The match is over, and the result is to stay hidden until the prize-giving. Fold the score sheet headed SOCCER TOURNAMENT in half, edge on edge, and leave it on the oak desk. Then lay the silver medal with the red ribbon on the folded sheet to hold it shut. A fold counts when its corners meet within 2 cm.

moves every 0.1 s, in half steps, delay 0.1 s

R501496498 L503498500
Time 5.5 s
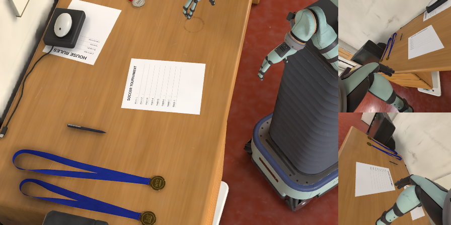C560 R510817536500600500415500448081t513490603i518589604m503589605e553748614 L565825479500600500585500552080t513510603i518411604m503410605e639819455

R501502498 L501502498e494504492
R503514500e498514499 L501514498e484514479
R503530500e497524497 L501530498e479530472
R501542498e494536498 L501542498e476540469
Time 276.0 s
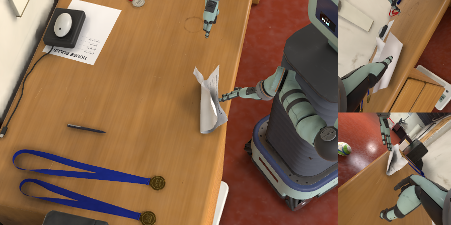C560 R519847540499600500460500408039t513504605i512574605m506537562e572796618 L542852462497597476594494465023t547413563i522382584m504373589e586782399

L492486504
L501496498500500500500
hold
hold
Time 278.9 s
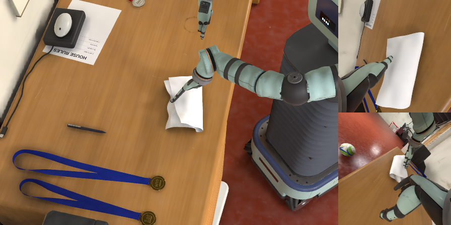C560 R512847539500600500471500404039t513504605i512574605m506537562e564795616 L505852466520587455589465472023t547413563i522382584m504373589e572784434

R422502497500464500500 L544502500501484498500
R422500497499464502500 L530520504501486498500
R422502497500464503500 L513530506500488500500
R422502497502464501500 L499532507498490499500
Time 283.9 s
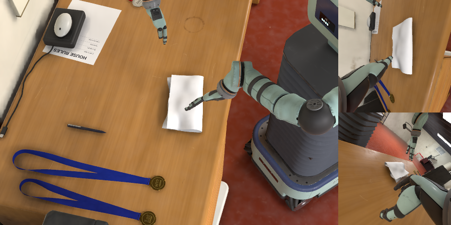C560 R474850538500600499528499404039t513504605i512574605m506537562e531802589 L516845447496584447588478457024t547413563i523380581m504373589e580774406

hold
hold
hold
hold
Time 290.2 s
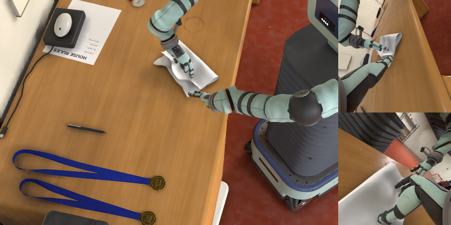C560 R493869513500600500563500423049t513497604i512582605m506537562e529813577 L509868465474594479546493411024t547413563i523380581m504373589e575779417

Rt499500501 L502516507
L503514503
L504508501
R501498498 L506504500
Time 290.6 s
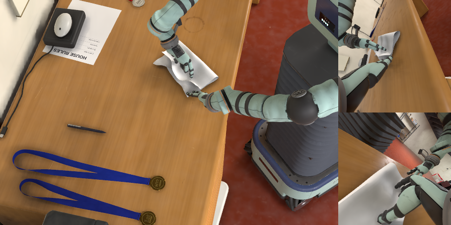C560 R493869513500600500563500423049t513497605i512582605m506537562e529813577 L508872467474594480545493411024t547413563i523380581m504373589e575784420

hold
R501498498t500500499 L503498500
R500496497 Lm500497496
R497496495
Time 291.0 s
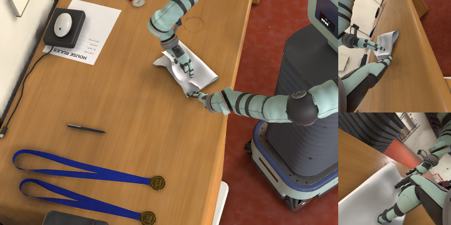C560 R493869513500600500563500423049t513497605i512581605m506537562e529813576 L508873467474594480545493411024t547413563i523380581m503373588e575785420

R494496492 Lm500497495
R492496491 Lm501496495
R492498491
R494498492 Li499500500m500498498
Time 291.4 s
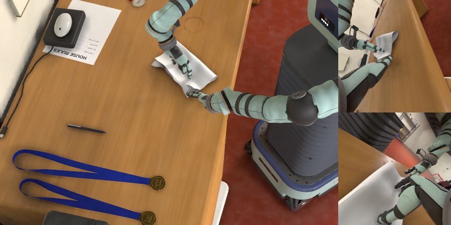C560 R491869511500600500563500423050t513497604i513581605m506537562e528813575 L508873467474594480545493411025t547413563i523380581m504372587e575785420

R495498493i500501500 Lm500499498
R498498496
Lm500501500
R501498498 Lm500501501
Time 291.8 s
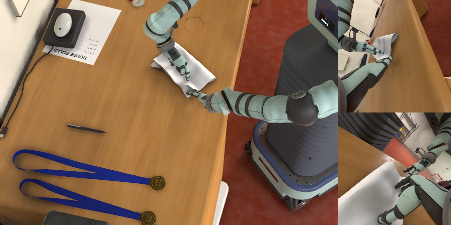C560 R490869510500600500563500423050t513497604i513582605m506537562e527814573 L508873467474594480545493411025t547413563i522380581m504370584e575785420

Rt501500500
Li501500500
hold
Rt501501500
hold
Rt502501500
L506496502
Rt502501501
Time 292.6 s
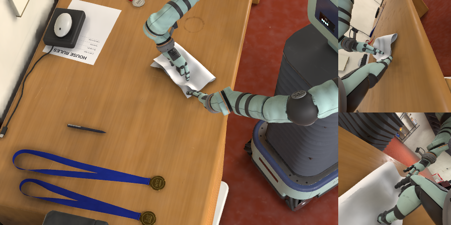C560 R490869510500600500563500423049t514497604i513582605m506537562e527814572 L508873467474594480545493411025t547413563i522380581m504371585e575785420

hold
hold
hold
hold
L517490486e508498478
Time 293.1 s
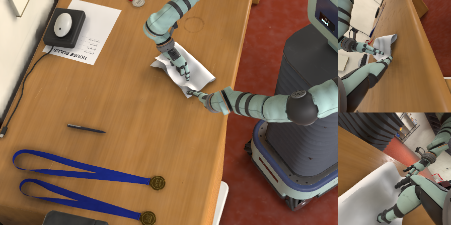C560 R490869510500600500563500423049t514498605i513582605m506537562e527814572 L508873467474594480545493411025t547413563i523380581m504371585e575785420

L531482469e517490454
L542474465e521482444
L549472473e522480446
L534482484e514488468
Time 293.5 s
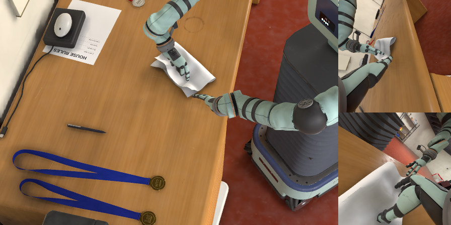C560 R490869510500600500563500423049t514498605i513582605m506537562e527813572 L514869461473594480545493411025t547413563i523380581m504371585e578782412

L514492496
hold
hold
Rt501500499i500499500 L506476524505500491500
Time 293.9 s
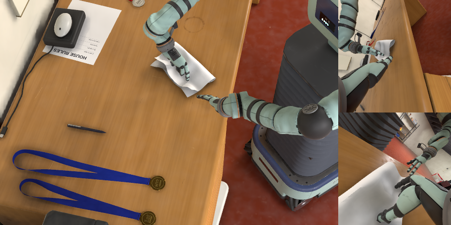C560 R490869510500600500563500423049t515498605i513582605m506537562e527813572 L517868460474594479545493411025t547413563i523380581m504371585e580781407

L505456546509500484500
L492468550505500488500
Rt501500500 L478488544
L480506520
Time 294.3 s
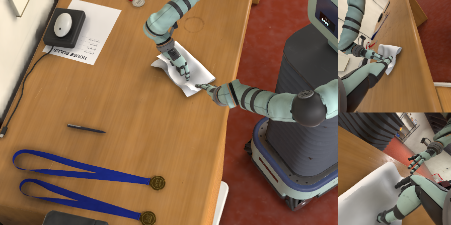C560 R490869510500600500563500423049t515497604i513582605m506537562e527813572 L515862470481597483545493411025t547413563i523380581m504371585e576776416

L487516497
Ri500499501 L488514487
Rt500501501 L488512487
L491512489
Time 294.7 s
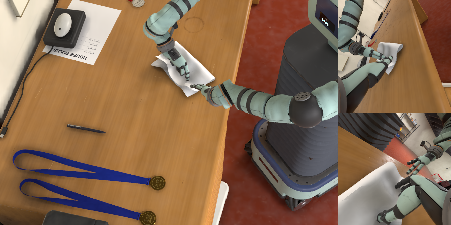C560 R490869510500600500563500423050t515497604i513581606m506537562e527813572 L511866469482597483544493411025t547413563i523380581m504371585e576781416

L492516491
L494516492
Rt498504500i500499500 L498516493
Rt498508501i500495501m500500498 L500516494
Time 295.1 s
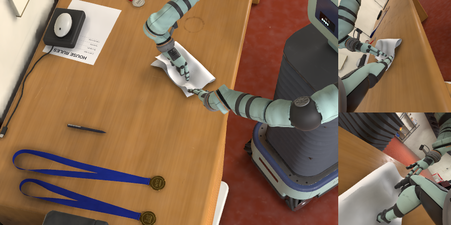C560 R490869510500600500563500423049t515498605i513581606m506537562e527813572 L509870467482597483544493411025t547413563i523380581m504371585e577787417

Rt498512501i500490501m500500497 L500514497
L503510500
Rt499508501i500494501m500500497 L503506500
Rt499504500i500499500
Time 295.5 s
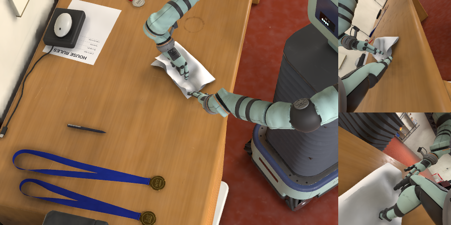C560 R490869510500600500563500423040t513503605i512574607m506537559e527813572 L509873467481597483545493411025t547413563i523380581m504371585e578791418

Rt499501500i500502500m500500497
Rt500500499i501503499 Lm500501501
Rt500499499i501504499
Ri500504499m500500501 Lm500501502
R503496500i500502499m500500502 Li499500501
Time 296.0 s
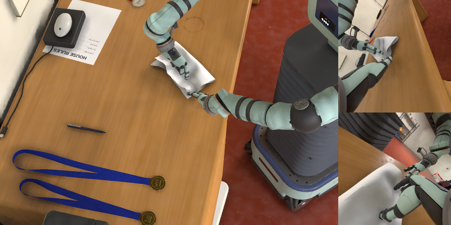C560 R490869510500600500563500422041t513503605i513576606m506537556e527813572 L509873466481597483545493411025t547413563i523379581m503371585e578791418

R502480501t500501500m500500503
R499462502
R492446501t500497500i500502500m500500504 Lm501500500
R483440501500504500500t500494500i500504500
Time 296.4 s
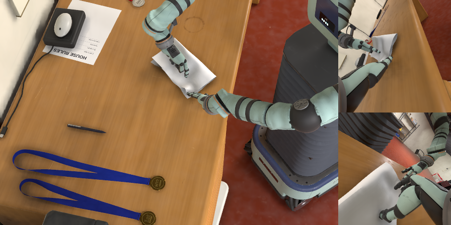C560 R488862510500600500563500423042t513502604i513578605m506536560e526810574 L509873467481597483545493411026t547413563i522379582m503370585e578791418

R464454514500516500500 Li501500500m501501500
R448474527500530500500
R443486533500534500500 Lm501503502
R444490536500536500500 Lm500503503
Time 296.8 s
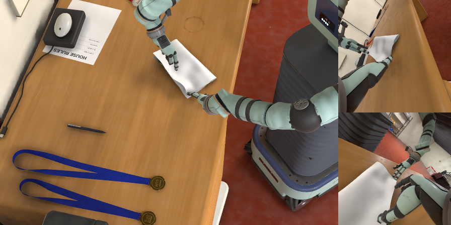C560 R478856515500600500548500412049t513497604i513581605m506537562e524806575 L509873466481597483545493411025t547413563i522379582m504371585e578791418

R445490535502536501500 Li500500499
R445490535502536501500 Li500500499
R445492535500536503500 Li500500498
R443492533500536503500 Li500500499
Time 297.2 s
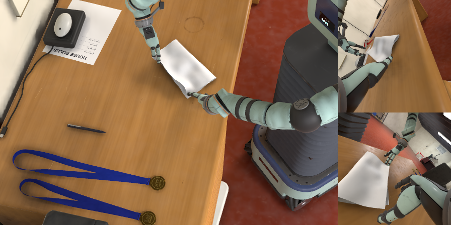C560 R465854523501600500522500402049t513497604i513581605m506537562e523803575 L509873467481597483545493411024t547413563i522380583m504372586e578791418

R442492535502536501500 Li501500498
R447492532502534501500 Li501500498m501500501
R470494520502520501500 Li501500497
hold
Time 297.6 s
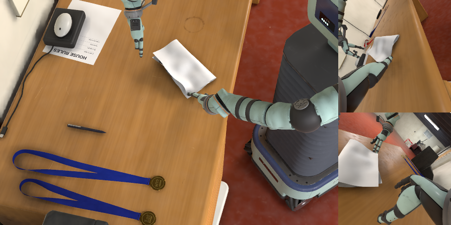C560 R454854530501600500499500400049t513497604i513581605m506537562e521801573 L509873466481597483545493411024t547413563i522380582m504372586e578791417

Li501498494
Li500498498m500501501
R503496500 Li500498500
Li500499500
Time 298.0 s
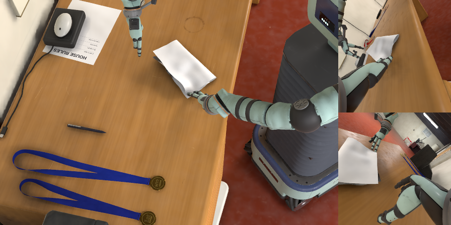C560 R454854530500600500499500400049t513497604i513581605m506537562e521801573 L509873466481597483545493411025t547413563i523378578m504371586e578791417

Li499501503
hold
L503492500
L504480498i500501501
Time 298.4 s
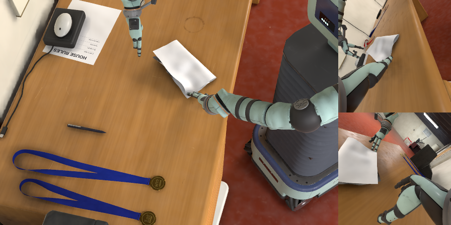C560 R454854530500600501499501400049t513497604i513581605m506537562e521801573 L509873466481597483545493411025t547413563i522379581m504372586e578791417

L507470495m500500499
L509462492m500499499e499468486
L505464478i500501500e503476481
L497470461e511494475
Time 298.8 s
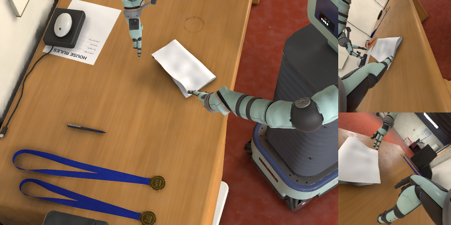C560 R454854530500600501499501400049t513497604i513581605m506537562e521801573 L509867465481597483545493411024t547413563i522381584m504371586e578786415

L488476446i500501500e516510472
L483478433i501497496e518516473
L487482444e514514480
L496490473e505510494
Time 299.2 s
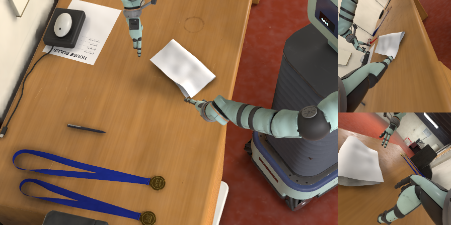C560 R454854530500600501499501400049t513497604i513581605m506537562e521801573 L505862452481597483544493411023t547413563i522383585m504371586e581786408

Li500497496e502506501
L503496500
hold
hold
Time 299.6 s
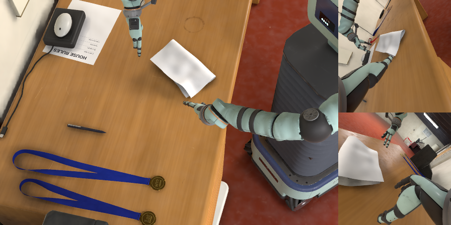C560 R454854530500600500499500400049t513497604i513581605m506537562e521801573 L505862451481597483545493411024t547413563i522382585m504371586e581786407

hold
hold
L508498515509490492500
L512502529517480483500
L514504533518476479500
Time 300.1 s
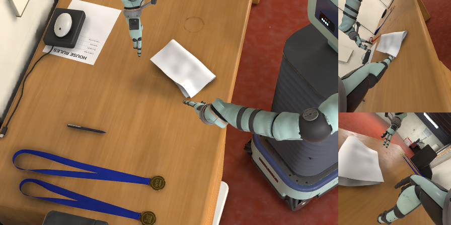C560 R454854530500600501499501400049t513497604i513581605m506537562e521801573 L507863454489599488551495414024t547413563i522382585m504371586e581787409

L517504533518476479500
L515502531520476480500
L515502531520476480500
L517504533520476480500
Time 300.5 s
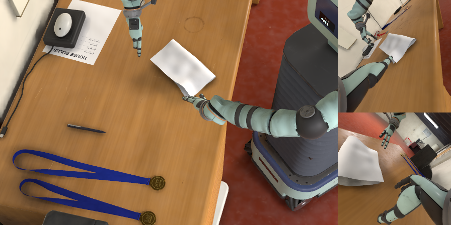C560 R454854530500600501499501400049t513497604i513581605m506537562e521801573 L510864462506600502565497424024t547413563i522382585m504371586e580789412

L517504530518478481500
L517504530518478481500e494510513
L515506531520476480500
L515508531517478480500
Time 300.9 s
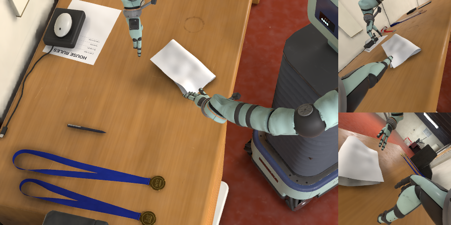C560 R454854530500600501499501400049t513497604i513581605m506537562e521801573 L513866468518597516576496435024t547413563i522382585m504371586e579790413

L515510528514480483500
L512514520511488491500
L508520512505496497500
L506520505
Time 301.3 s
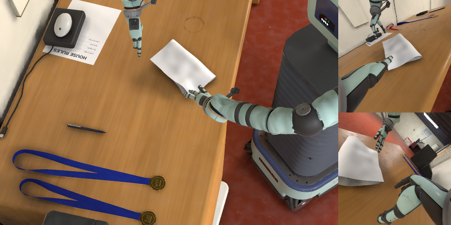C560 R454854530500600501499501400049t513497604i513581605m506537562e521801573 L515869474526593528583494444024t547413563i522382585m504371586e579793416

L504514501
L503506500
hold
Lm499501501
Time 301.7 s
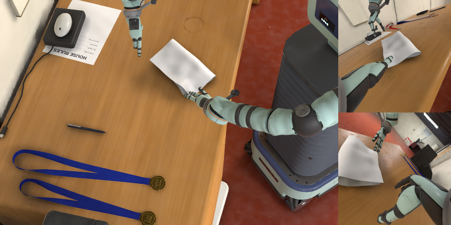C560 R454854530500600501499501400049t513497604i513581605m506537562e521801573 L515872474526592528583494444024t547413563i522382585m504370585e580797417

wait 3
Ri500501500 Lm498501501
Rt500498500i500502500 Lm498502502
Rt500495499i500505499
Rt500494499i500506499
Rt500494499i500505499
